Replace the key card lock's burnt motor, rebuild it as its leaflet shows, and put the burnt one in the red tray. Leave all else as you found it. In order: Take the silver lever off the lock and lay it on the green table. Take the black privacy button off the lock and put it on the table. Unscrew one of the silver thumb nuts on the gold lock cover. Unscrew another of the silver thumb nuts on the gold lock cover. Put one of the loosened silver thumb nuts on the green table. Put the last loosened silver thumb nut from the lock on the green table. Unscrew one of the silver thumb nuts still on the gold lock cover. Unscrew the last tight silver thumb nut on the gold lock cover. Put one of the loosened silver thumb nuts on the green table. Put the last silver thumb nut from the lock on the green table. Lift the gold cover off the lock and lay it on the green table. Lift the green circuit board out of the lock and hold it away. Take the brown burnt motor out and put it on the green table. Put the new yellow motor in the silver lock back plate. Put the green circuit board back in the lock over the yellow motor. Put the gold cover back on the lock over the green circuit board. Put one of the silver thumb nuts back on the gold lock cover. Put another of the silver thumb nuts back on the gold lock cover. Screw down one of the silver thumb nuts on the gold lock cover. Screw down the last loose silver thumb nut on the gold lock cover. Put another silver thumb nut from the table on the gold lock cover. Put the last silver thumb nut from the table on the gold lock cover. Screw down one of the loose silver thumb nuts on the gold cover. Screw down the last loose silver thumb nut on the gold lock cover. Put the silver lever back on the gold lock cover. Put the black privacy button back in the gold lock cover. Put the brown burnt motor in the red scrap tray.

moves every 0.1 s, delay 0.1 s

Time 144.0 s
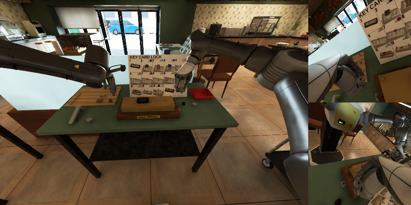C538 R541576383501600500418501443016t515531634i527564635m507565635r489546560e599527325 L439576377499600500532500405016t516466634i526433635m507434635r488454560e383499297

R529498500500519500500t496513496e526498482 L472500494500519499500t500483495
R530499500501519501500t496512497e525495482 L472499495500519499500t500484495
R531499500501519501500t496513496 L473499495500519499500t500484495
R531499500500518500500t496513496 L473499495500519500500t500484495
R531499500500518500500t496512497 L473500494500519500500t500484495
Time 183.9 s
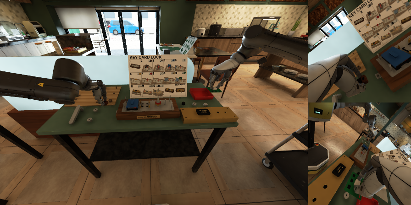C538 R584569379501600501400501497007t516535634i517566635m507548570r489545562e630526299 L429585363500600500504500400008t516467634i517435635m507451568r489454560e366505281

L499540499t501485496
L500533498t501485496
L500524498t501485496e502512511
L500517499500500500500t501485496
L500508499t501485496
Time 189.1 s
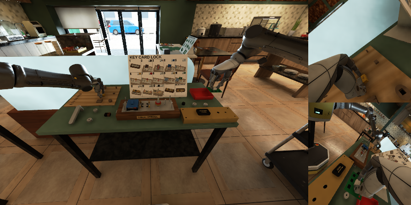C538 R584569379501600501400501497006t516535634i517567635m507548570r489545562e630526299 L403602411500600500505500400020t514474634i516424636m507453579r489457571e378521305

L500500500t500498500i500503500
Lt501495500i501506500
Lt501495500i501507500
Lt501495500i501507500
Lt500496500i500506500
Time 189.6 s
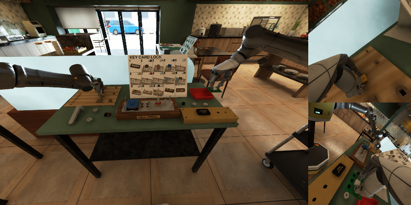C538 R584569379501600501400501497006t516535634i517567635m507548570r489545562e630526299 L403603411500600500505500400012t515470634i517430636m507453580r489457571e378521305

L499499499t500496500i500506500
Lt500498500i500504499
Lt500493498i501509497m500500499r500500499
Lt501487496i502513495m500500496r500500497
Lt501485495i502514495
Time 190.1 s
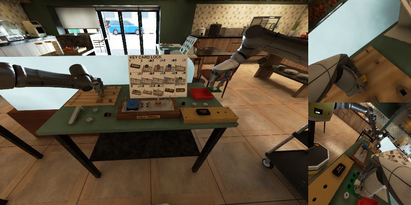C538 R584569379501600501400501497006t516535634i517567635m507548570r489545562e630526299 L403603411500600500505500400009t515468635i517435636m507453579r489457570e378521305

Lt501484495i502514495m500500497r500500497
Lt501484496m500500497r500500497
L500497498t501485496m500500497r500500497
L500489499t501485496m500500497r500500497e505494502
L501479499t501485496m500500497r500499497e506489501
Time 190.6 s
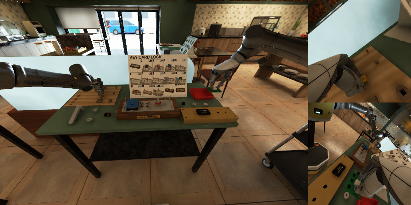C538 R584569379501600501400501497006t516535634i517567635m507548570r489545562e630526299 L403602411500600500505500400008t516468634i517435635m507452573r489457565e378521305

Rt500507498e497498503 L501466499t501485496m500500497r500499497e505485498
L502457498t501485496m500500497e504482495
L508451495t501485496m500500497r500499498e505479494
L516453491t501485496m500499498e506479494
L531467486t501485496r500499499e508481496
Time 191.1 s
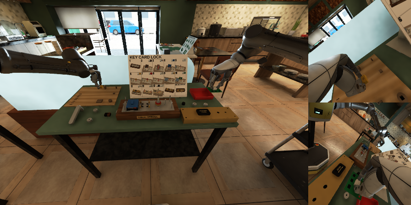C538 R585569379501600501400501497006t516535634i517567635m507548570r489545562e630525298 L406582410500600501505501400008t516468634i517435635m507452569r489455561e379511302

L543483480t501484496r500498499
Rt500507498 L549494477t501484496
Rt500507498 L549498476t501485496
Rt500507498 L549499476t501485496e514490506
Rt500507498 L549499476t501485495e516490507
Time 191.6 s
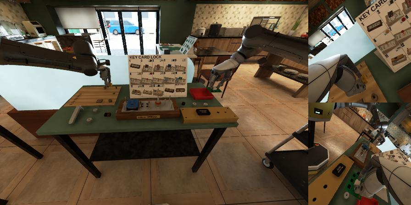C538 R584569379501600501400501497006t516535634i517567635m507548570r489545562e630525299 L429575399500600501505501400008t516468634i517435635m507451568r489453560e382503299

Rt500507498 L549499476t501485495e518492509
Rt500507498 L549500476t501485496e519493511
Rt500507498 L548500477t501485496e522493512
Rt500507498 L547500477t501485496e524493512
Rt500507498 L548500476t501484496e526493512
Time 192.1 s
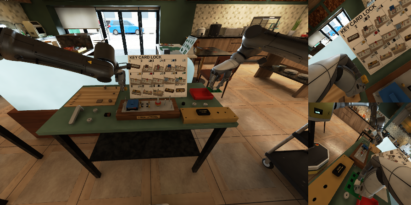C538 R584569379501600501400501497006t516535634i517567635m507548570r489545562e630525299 L455575387500600501505501400009t516468634i517435635m507451568r489453560e391497303

Rt500507498 L550499476t501484496e529493513
Rt499507498 L549504476t501485496e532496515
Rt499507498 L545510478t500485495e532500516
Rt499507498 L533521484t500485495e526508518
Rt499507498 L521530489t500485496e518515518
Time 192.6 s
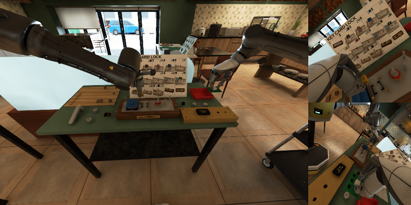C538 R584569379501600501400501497006t516535634i517567635m507548570r489545562e630525299 L481578375500600501505501400008t516467634i517435635m507451568r489453560e406494309

Rt499507498 L509529494t500485496
Rt499507498 L501522497t500485496
Rt499507498 L499511498t500484495
Rt499507498 L499503499t500484495
Rt499507498 L499499499t500484496
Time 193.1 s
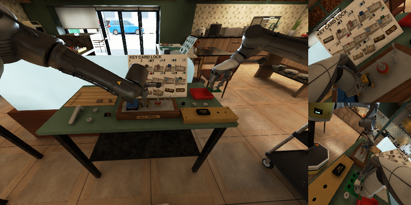C538 R584569379501600501400501497006t516535634i517567635m507548570r489545562e630525299 L485590373500600500505500400008t516467634i517435635m507451568r489453560e411500315

Rt499507498 Lt500485496
Rt499507498 Lt500485496
Rt499507498 Lt500485495
Rt499507498 L498499499t500485495
Rt499507498 Lt500485496
Rt499507498 Lt500485496
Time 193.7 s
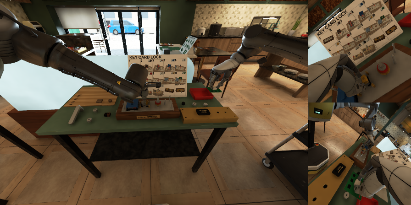C538 R584569379501600501400501497006t516535634i517567635m507548570r489545562e630525299 L485590373500600500505500400008t516467634i517435635m507451568r489453560e410501315

Rt499507498 Lt500485496
Rt499507498 Lt500484496i502514496
Rt499507498 Lt500484496
Rt499507498 L499500499t500484495
Rt499507498 L498503498t500485495i503515495
Rt499507498 L498504498t500485495
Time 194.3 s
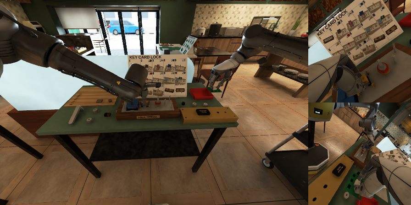C538 R584569379501600501400501497006t516535634i517567635m507548570r489545562e630525299 L484590373500600500505500400008t516467634i517434636m507451568r489453560e410501315

Rt499507498 L498504498t500486496
Rt498507498 L499504498t500486496
Rt498507498 L499504498t500485496
Rt498507498 L499504499t500485496
Rt498507498 L499504499t500485496
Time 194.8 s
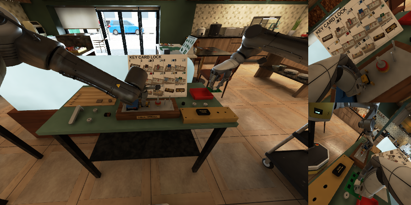C538 R584569379501600501400501497006t516535634i517567635m507548570r489545562e630525299 L484593373500600500505500400008t516467634i518434636m507451568r489453560e410502316

Rt498507498 L499503499t500485496
Rt498507498 L499499499t500485495
Rt498507498 Lt500485495
Rt498507498 Lt500485495
Rt498507498 Lt500485496
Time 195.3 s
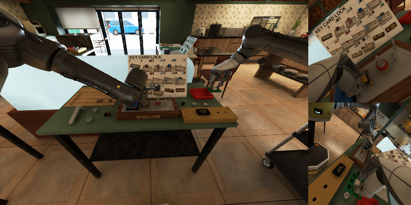C538 R584569379501600501400501497006t516535634i517567635m507548570r489545562e630525299 L484594373500600500505500400008t516467634i518434636m507451568r489453560e410503317

Rt498507498 Lt500485496
Rt498507498 Lt500485496
Rt498507498 Lt500487496i501513496
Rt498507498 Lt500495499i500505499
Rt498507498 Lt500501500i501500500
Rt498507498 Li501500500
Rt498507498i501493498 Li500499500
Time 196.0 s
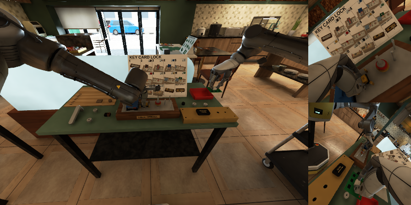C538 R584569379501600501400501497006t516535634i517567635m507548570r489545562e630525299 L484594373500600500505500400010t515468634i517433636m507451568r489453560e410503317

Rt498507498 Lt500501500
Rt498507498 Lt500502500i500498500
Rt498507498 Lt499506499i499493499m500500502r500501502
Rt498507498 Lt499506500i499489499m500502504r500502506
Rt498507498 L499493498t499504500i499493499m499500506r500503507
Rt498507498 L499484498t500500501i500498500m499500507r500502507
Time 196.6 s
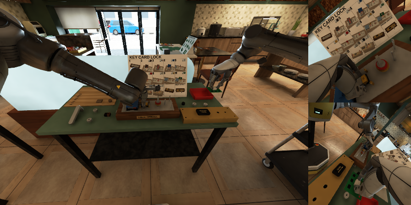C538 R584569379501600501400501497006t516535634i517567635m507548570r489545562e630525299 L484594373500600500505500400021t514475634i517424635m507453571r489455564e410503317

R489498498t498507498 L499473498t500499500i500501500m500500506r500501505
R475498498t498507498 L498465498m500501504
R462498498t498507498 L489461497500501500500m500501503r500500502e492478482
R453499497t498507498 L478460497m500500502
R448499496t498507498e486496515 L465470495500503500500
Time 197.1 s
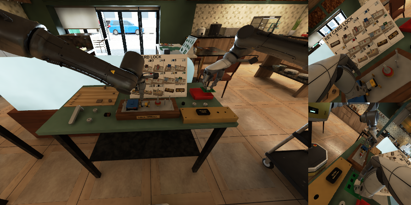C538 R572569379501600501400501497006t516535634i517567635m507548570r489545562e628525301 L481577372500600500504500400020t515474634i517424635m507453579r489457571e407495310

R446498496t498507498 L455485494500504500500
R446498496t498507498 L449494493500505501500
R447499495t498507498 L449497493499505501500e460506473
R447500494t498507498 L449498491499505500500e461507471
R447500495t498507498 L450499490500505500500e462510469
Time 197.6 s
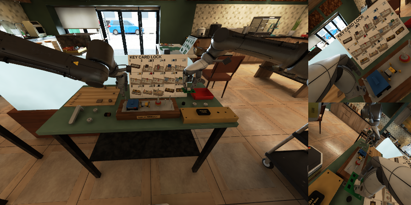C538 R545569377502600501400502497006t516535634i517567635m507548570r489545562e620523309 L457571369500600500496500400020t515474634i517424635m507453580r489456571e387493296

R446499495t498507498 L452499491500505500500e467511471
R447498494t498507498 L457500493500505500500e473510473
R447497494t498507498 L466499495500504500500
R448498495t498507498e469497519 L475499495
R448499495t498507498e466496519 L486498497
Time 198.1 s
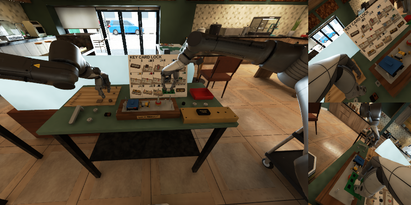C538 R516569375502600501400502497006t516535634i517567635m507548570r489545562e607521319 L435571366500600501487501401020t515474634i517424635m507453580r489456571e370498280

R448500496t498507498e464496518 L495499498
R449505497t498507498e463499517 L500499499
R451512497t498507498e463503516
R463523497t498507498
R479532497t498507498 L501499499500501500500
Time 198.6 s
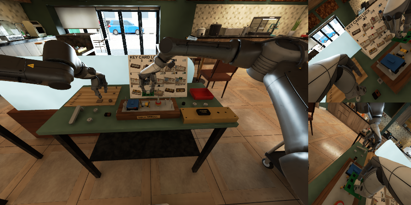C538 R488573374502600500400502496006t516535634i517567635m507548570r489545562e588520328 L432571365500600500488500401020t515474634i517424635m507453580r489456571e368499277

R492531498t498507498
R500523499t498507498
R502513499t498507498
Rt498507498
Rt498507498
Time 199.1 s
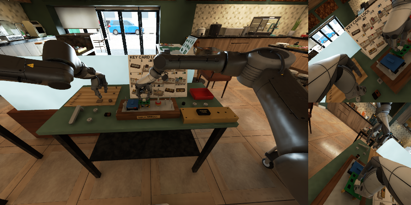C538 R484585373501600501400501497006t516535634i517567635m507548570r489545562e584526331 L432571365500600500487500401020t515474634i517424635m507453580r489456571e367499277

Rt498507498
Rt498507498
Rt498507498
Rt498507498 L502499499
R503499499t498507498 L503498499
Rt498507498
Rt498507498
Rt497507498
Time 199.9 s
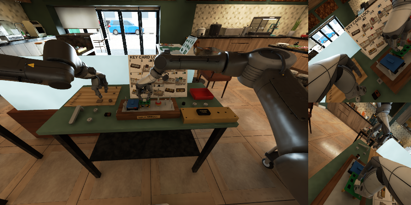C538 R485585373501600501400501497006t516535634i517567635m507548570r489545562e585526331 L433571365500600500487500401020t515474634i517424635m507453580r489456571e368499277

Rt497507498
R501500499t497507498
R501501498t497507498
R501502497t497507498
R501502497t497507498
R501502497t497507498
R500503498t497507498
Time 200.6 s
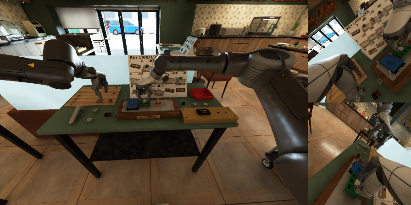C538 R485586373501600501400501497006t516535634i517567635m507548570r489545562e585527331 L433571365500600500487500401020t515474634i517424635m507453580r489456571e368499277

R500504498t497507498
R500504499t497507498e498502501
R501503499t497507498e498501501
R501503498t497507498e498501501
R501504498t497507498
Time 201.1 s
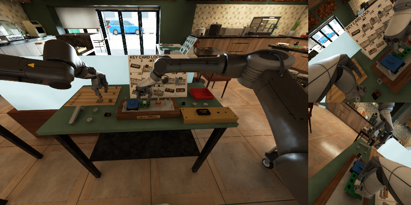C538 R485589373501600501400501497006t516535634i517567635m507548570r489545562e585527331 L433571365500600500487500401020t515474634i517424635m507453580r489456571e368499277

R501499499t498507498i501494499
Rt498507498
Rt497507498i501493498
Rt498507498i501493498
Rt498507498
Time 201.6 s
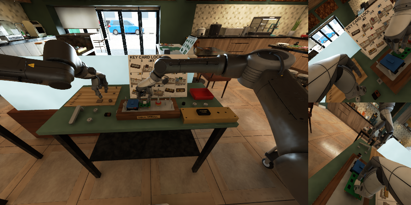C538 R485589372501600501400501497007t516535634i517567635m507548570r489545562e585527331 L433571365500600500487500401020t515474634i517424635m507453580r489456571e368499277

Rt498507498
Rt498507498
Rt499503499i501497499
Rt500499500i500501500
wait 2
Rt500499500i500501500
Rt500498500i500502500
Rt499495500i500505500m500500501r500500501
R501499498t499495500m500500502r500499505
R501495498m500497505r500499506
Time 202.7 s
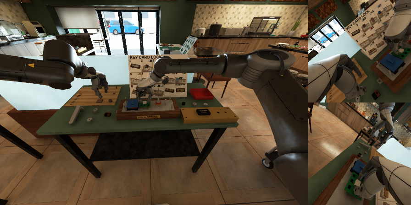C538 R485589372501600501400501497012t515531634i517570635m507548570r489545562e585527331 L433571365500600500487500401020t515474634i517424635m507453580r489456571e368499277

R501487498m499499508r500499506
R501479499i499501500r500499504
R501474499r500499503
R501473499m500500502
R501475499m500500502
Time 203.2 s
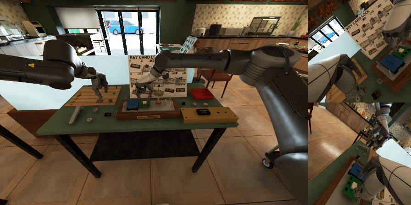C538 R485581372501600501400501497017t515527634i516574635m507547578r489543570e586524331 L433571365500600500487500401020t515474634i517424635m507453580r489456571e368499277

R500482499
R500491499
hold
hold
hold
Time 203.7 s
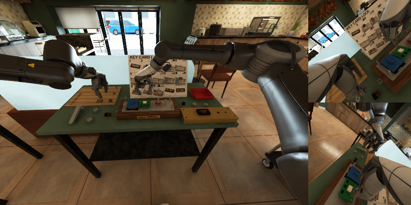C538 R485574372501600501400501497017t515527634i516574635m507547580r489543571e585521330 L433571365500600500487500401020t515474634i517424635m507453580r489456571e368499277

Rt500498501i500502501m500500502
Rt498490502i501512502m499502514
Rt496477502i505525502m498515537
Rt495469499i504528499m499547549
Rt496474497i507523497m499560537
Ri506513497m502542514
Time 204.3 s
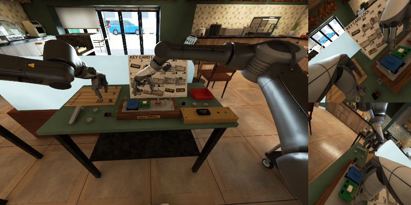C538 R485574372501600501400501497075t510499635i520603637m505577629r489543571e585521330 L433571365500600500487500401020t515474634i517424635m507453580r489456571e368499277

Rm502523501
hold
hold
hold
Lt500502501i500498501m500500502
Lt498510502i501489503m499499515
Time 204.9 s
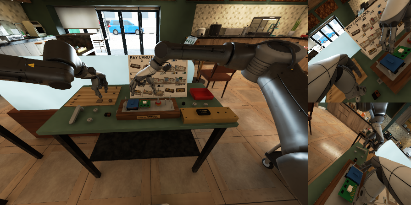C538 R485574372501600501400501497104t509490633i526612635m507613635r489543571e585521330 L433571365500600500487500401020t515474634i517424635m507453580r489456571e368499277

Lt496522502i504476502m498484538
Lt495529499i504474499m497454549
Lt496524497i507478497m501444537
Lt498514497m502454514
Lm502476501
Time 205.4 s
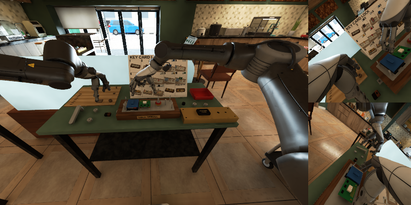C538 R485574372501600501400501497104t509490633i526612635m507613635r489543571e585521330 L433571365500600500487500401086t510504635i522393636m504411634r489456571e368499277

hold
hold
R508497498500503500500e505495497 L509499498
R518493497500508500500e517489490 L522498498500499500500
R531492496500513501500e528488485 L536498497
